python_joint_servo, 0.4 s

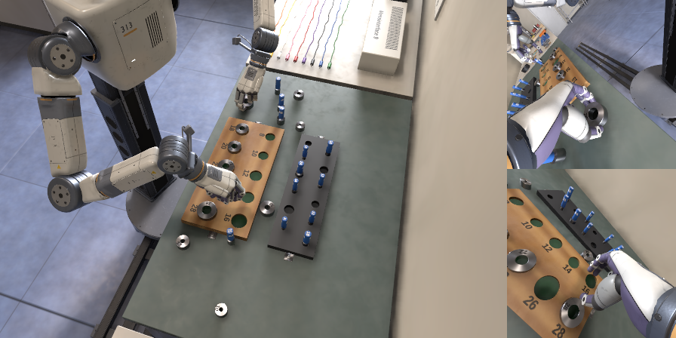R joints 26 32 -28 116 41 -82 6, 516 -148 93, 1 -1 -100, 82 57 0, 46, tips 15 17 124, 23 79 125, 6 79 125, -10 40 66, -21 39 59. L joints 16 82 -53 130 88 -40 -49, 297 236 20, 0 0 -100, -13 99 0, 46, tips 15 -16 124, 24 -77 126, 6 -77 125, -10 -40 60, -21 -40 54. Torso joints 779. Camera 921 -539 1009, -35 46 -82, 80 61 0
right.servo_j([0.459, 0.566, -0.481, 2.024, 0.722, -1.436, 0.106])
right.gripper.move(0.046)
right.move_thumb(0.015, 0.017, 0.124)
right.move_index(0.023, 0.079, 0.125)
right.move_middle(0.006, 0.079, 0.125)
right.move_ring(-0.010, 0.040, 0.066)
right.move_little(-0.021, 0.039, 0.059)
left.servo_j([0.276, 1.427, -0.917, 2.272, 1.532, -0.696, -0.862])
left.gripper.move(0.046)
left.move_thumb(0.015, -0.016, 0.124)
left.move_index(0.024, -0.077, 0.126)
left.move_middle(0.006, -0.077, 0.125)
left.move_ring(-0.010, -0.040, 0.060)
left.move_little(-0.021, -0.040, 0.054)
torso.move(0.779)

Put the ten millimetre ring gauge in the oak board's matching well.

right.servo_j([0.531, 0.616, -0.382, 1.814, 0.752, -1.391, 0.082])
right.gripper.move(0.052)
right.move_thumb(0.015, 0.014, 0.124)
right.move_index(0.023, 0.081, 0.126)
right.move_middle(0.006, 0.081, 0.125)
right.move_ring(-0.010, 0.040, 0.067)
right.move_little(-0.021, 0.039, 0.060)
left.servo_j([0.365, 1.378, -0.859, 2.356, 1.462, -0.811, -0.638])
left.gripper.move(0.031)
left.move_thumb(0.016, -0.036, 0.120)
left.move_index(0.022, -0.067, 0.124)
left.move_middle(0.006, -0.067, 0.123)
left.move_ring(-0.010, -0.041, 0.057)
left.move_little(-0.021, -0.041, 0.052)
